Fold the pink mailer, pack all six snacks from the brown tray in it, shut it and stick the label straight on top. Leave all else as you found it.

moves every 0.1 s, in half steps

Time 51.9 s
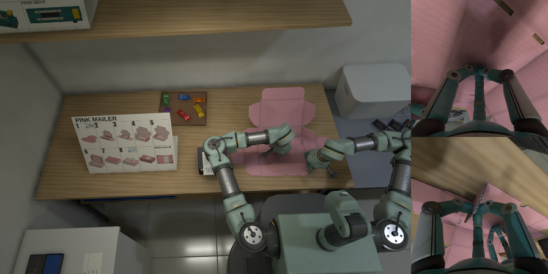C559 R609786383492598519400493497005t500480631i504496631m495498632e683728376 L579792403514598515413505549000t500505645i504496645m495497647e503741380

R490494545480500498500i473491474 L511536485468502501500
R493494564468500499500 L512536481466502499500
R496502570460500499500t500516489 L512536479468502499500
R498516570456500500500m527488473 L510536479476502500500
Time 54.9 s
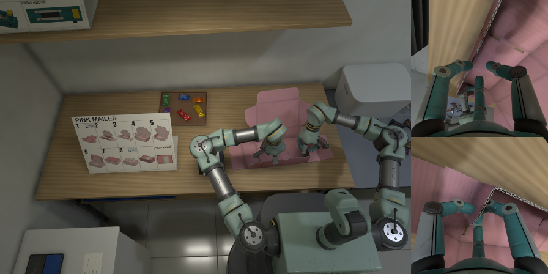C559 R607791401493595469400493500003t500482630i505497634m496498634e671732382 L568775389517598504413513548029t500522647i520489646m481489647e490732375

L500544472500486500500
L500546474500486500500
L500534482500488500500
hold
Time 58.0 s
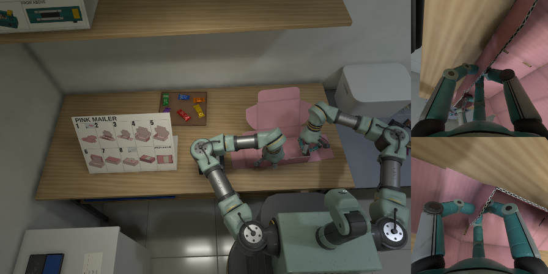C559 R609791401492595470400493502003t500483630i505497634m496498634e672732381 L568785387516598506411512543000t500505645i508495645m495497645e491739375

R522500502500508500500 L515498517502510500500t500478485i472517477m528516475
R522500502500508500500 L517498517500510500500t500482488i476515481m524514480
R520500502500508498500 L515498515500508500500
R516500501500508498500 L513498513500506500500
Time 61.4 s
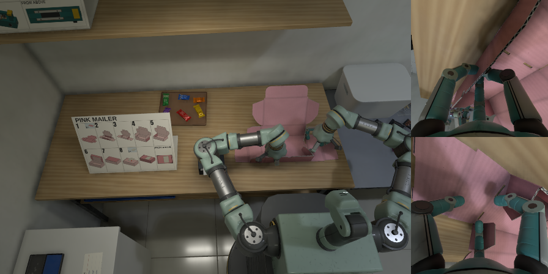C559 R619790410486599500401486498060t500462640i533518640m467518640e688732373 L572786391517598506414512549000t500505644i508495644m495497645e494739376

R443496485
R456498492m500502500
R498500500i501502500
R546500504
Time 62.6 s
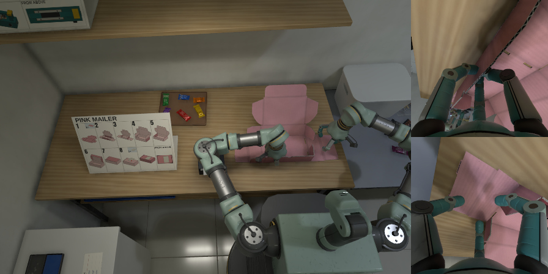C559 R634783410486599500401486498061t500462640i534519640m467519640e697728366 L572786391517598506414512549000t500505644i508495644m495497645e494739376

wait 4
R498500500
hold
hold
R536508497499500506500t500504496i495497494m507496492
R569518496499500510500t500510492m509495492
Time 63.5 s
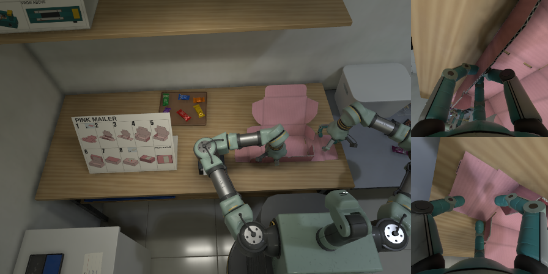C559 R634783410486599500401486498058t500463639i532519639m469518638e698728366 L572786391517598506414512549000t500505644i508494644m495497645e494739376

R573540496499500510500i496497494m504498494
R549554496t500500498i496498497m503499498e535528469
R520548498500500502500i496498499m501499500
Rt500498500
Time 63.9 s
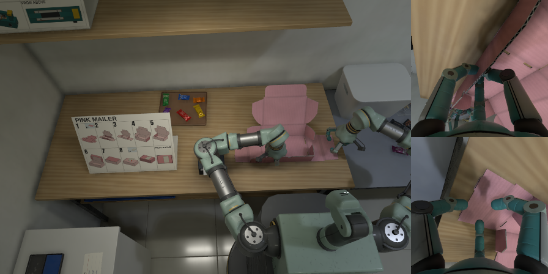C559 R644791409481598499402481498046t500468634i526515633m475515632e705733360 L572786391517598506414512549000t500505644i508495644m495497645e494739376

Rt500501499i498499500
Rt500504499
Rt500500501i499499499m501500499
Rt500502500i495497498m506497498
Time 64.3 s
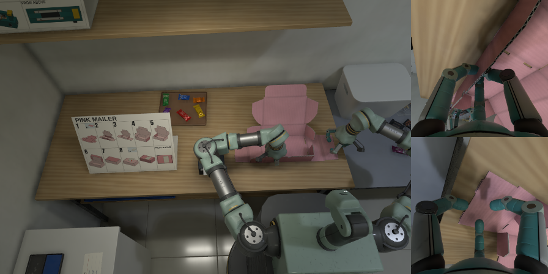C559 R644792409481598499402481498042t500470633i524514633m475514633e705733360 L572786391517598506414512549000t500505644i508495644m495497645e494739376

R500500500t500499500i498499499m502499499
R500504498500500502500t500504497i494497497m506496497
R500510496t500502500i503502501m497502501
R501516494
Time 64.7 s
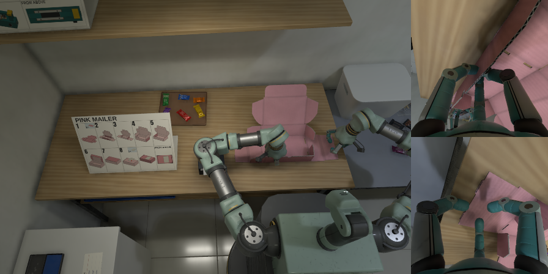C559 R644793409481598500402481498035t500472632i520512631m480512631e705734359 L572786391517598506414512549000t500505644i508495644m495497645e494739376

R500516496t500500501i504502502
R498512498m498501501
R492504499
R482500500
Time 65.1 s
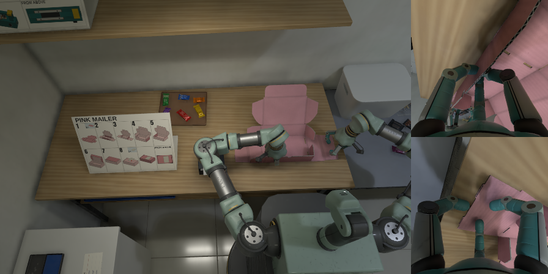C559 R644795408480598499402480498041t500472633i524514633m475514633e705735359 L572786391517598506414512549000t500505644i508495644m495497645e494739376

R476498500
R478498500
R482484500
R480462500500500500500
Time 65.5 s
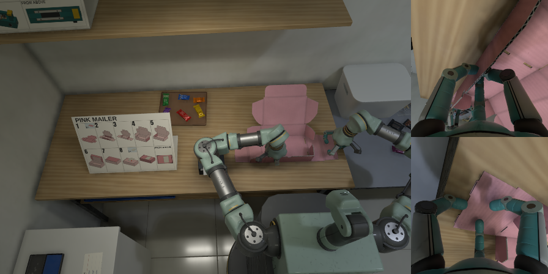C559 R641795408481598500402481498044t500467634i524514633m475514633e704735361 L572786391517598506414512549000t500505644i508495644m495497645e494739376

R472440500t500505498
R460430499t500508497
R446436497t500511496
R432448498t500512496
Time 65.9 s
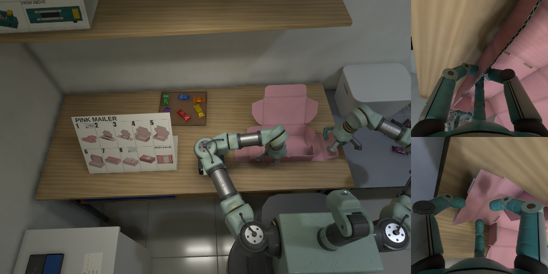C559 R637784408481598500402481499045t500465634i524514633m475514633e701730363 L572786391517598506414512549000t500505644i508495644m495497645e494739376

R460478497500498504500t500513496
R526520498499500508500t500510498
R576552498499500512500t500503500
R584568499499500512500t500496502
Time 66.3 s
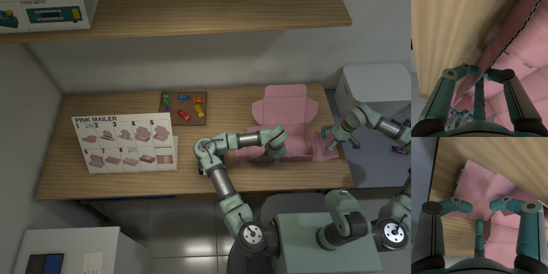C559 R637785408478598500402478499037t500478630i524514633m475514633e703731362 L572786391517598506414512550000t500505644i508494644m495497645e494739376

R552562498499500512500t500494502
R518544498499500508500
R488522499501500506500
R464508497
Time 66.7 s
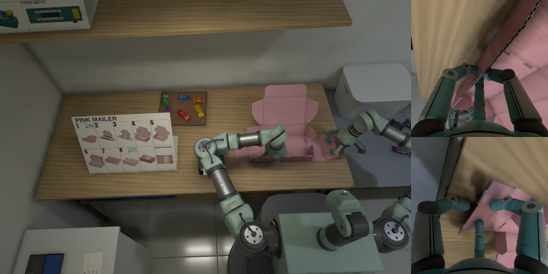C559 R643793408473596499404473498040t500472632i524514633m475514633e707737357 L572786391517598506414512549000t500505644i508494644m495497645e494739376

R448478498501500512500
R446438499500500528500
R452410500499500534500
R456408500
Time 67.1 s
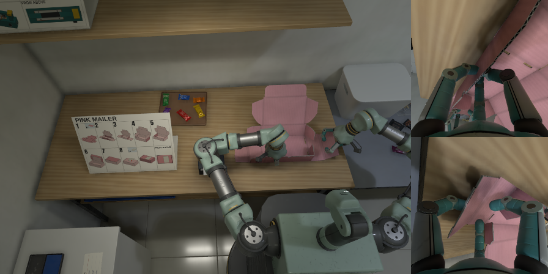C559 R635786408462592500408462499041t500471632i524514633m475514633e706737358 L572786391517598506414512549000t500505644i508495644m495497645e494739376

R454420498e482468519 Le502516500
R448434498500500500500
R442442497498500496500t500501500
R436450499499500492500
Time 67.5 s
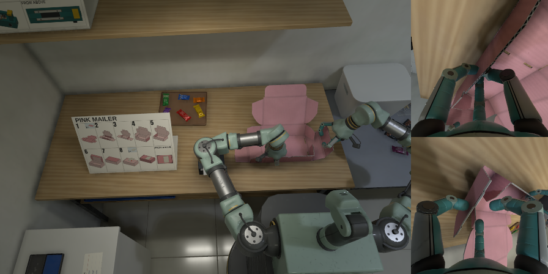C559 R626774407458591500409458498041t500471633i524514633m475514633e703732362 L572786391517598506414512549000t500505644i508495644m495497645e494738376

R428458500499500490500
R422468501501500488500t500502499
R418476501501500490500
R418484499501500490500t500502499
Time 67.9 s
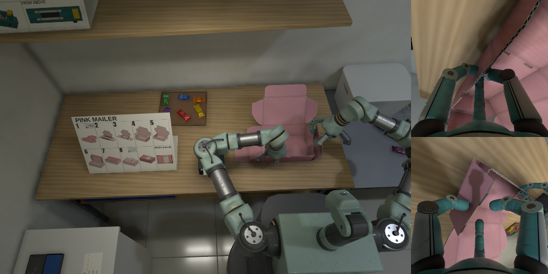C559 R614768407464593499407464498041t500471633i524514633m475514633e693726370 L572786391517598506414512549000t500505644i508495644m495497645e494738376

R418494497501500492500t500502499
R420506497501500492500
R450490500
R506452504500498496500
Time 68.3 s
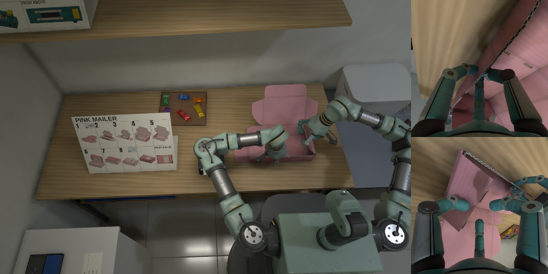C559 R602768407468595500405468498040t500472632i524514633m475514633e682724376 L572786391517598506414512550000t500505644i508494644m495497645e494738376

R551428508508486501500
R571436512521462508500
R571464514533442511500
R567488520541430513500t500499501
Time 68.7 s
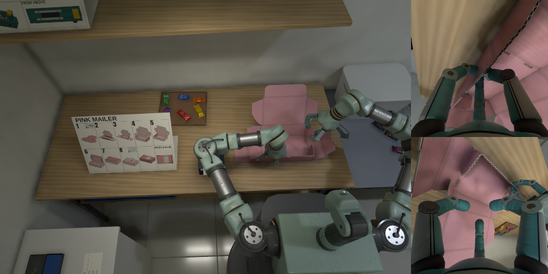C559 R611758409466594503408467479040t500473632i524514633m475514633e689719371 L572786391517598506414512549000t500505644i508494644m495497645e494738376

R564498521543428512500
R562504521543426512500
R563504519543426512500
R563506519543426514500
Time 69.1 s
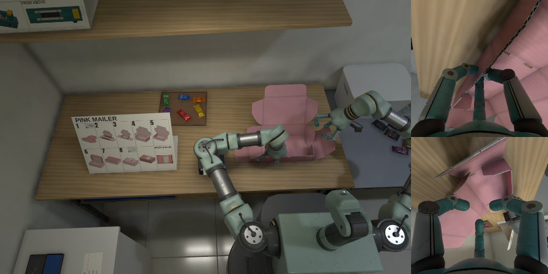C559 R621758412456589509428472436041t500472633i524514633m475514633e699723364 L572786391517598506414512549000t500505644i508494644m495497645e494738376

R563506519543426514500
R562506521545426514500
R562506523545426512500
R562506523545426512500
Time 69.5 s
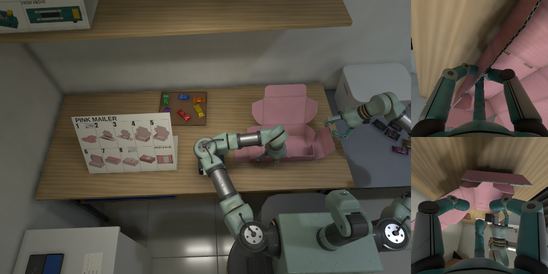C559 R631759416445583510464487407041t500472633i524514633m475514633e706728358 L572786391517598506414512549000t500505644i508495644m495497645e494738376

R560506523545426512500
R560508523543426512500
R558522521539432511500
R553548518533444511500
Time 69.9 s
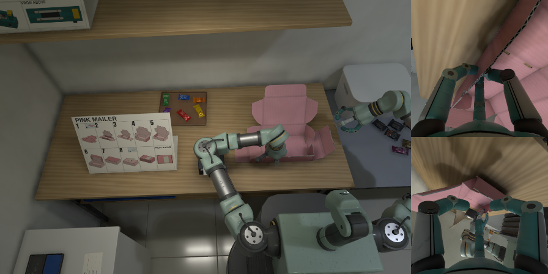C559 R641760420436577505505510401041t500472633i524514633m475514633e709731356 L572786391517598506414512549000t500505644i508495644m495497645e494738376

R539558513523460508500
R521542508514478503500
R508518503
hold
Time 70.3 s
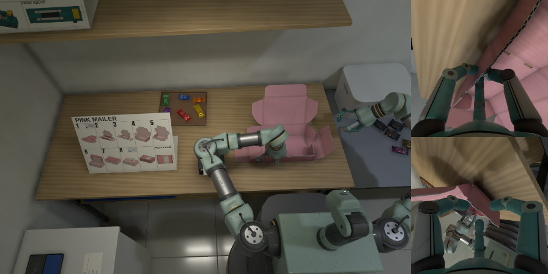C559 R646768421433574501522521405041t500472633i524514633m475514633e709735355 L572786391517598506414512549000t500505644i508495644m495497645e494738376

hold
hold
Rt500491504i492496503m508496503
Rt500474509m505497504
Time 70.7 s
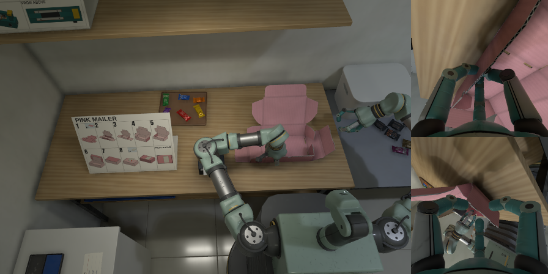C559 R646768421433575501522521405040t500467636i521512635m478513635e709735355 L572786391517598506414512549000t500505644i508495644m495497645e494738376

Rt500479510i492495503m503498504
Rt500482507i492495502m497501504
Rt500484505i495497503m496502505
Rt500483504i498499504m496503505
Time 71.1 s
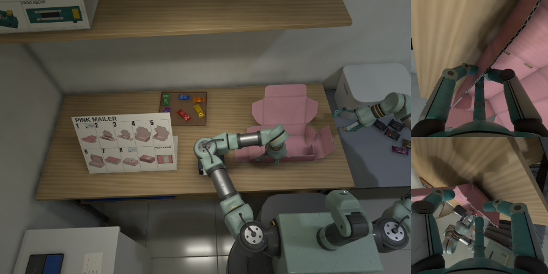C559 R646768421433575501522521405053t500440646i513508638m477513640e709735355 L572786391517598506414512549000t500505644i508495644m495497645e494738376

Rt500482501i501501504m496503504
Rt500485500i503502505m495503504
Rt500489499i504502505m495503504
Ri505502505m496502503
